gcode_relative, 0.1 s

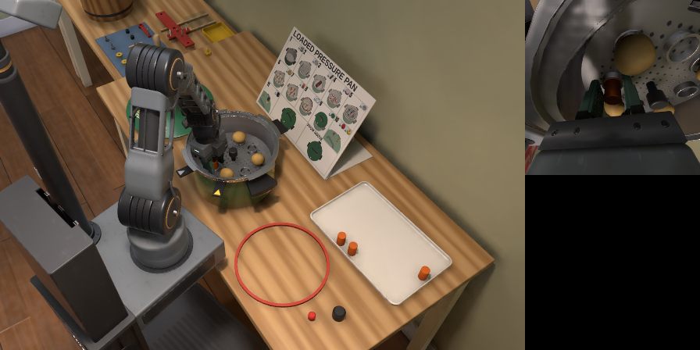R 353 126 117, 1 -12 -99, 99 12 0, 32. Base. Camera -262 -660 1254, 46 44 -77, 69 -73 0

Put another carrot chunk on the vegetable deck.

G91 G1 X0.8 Y-0.5 Z10.6 A0.0 B0.0 C0.0 S38.1
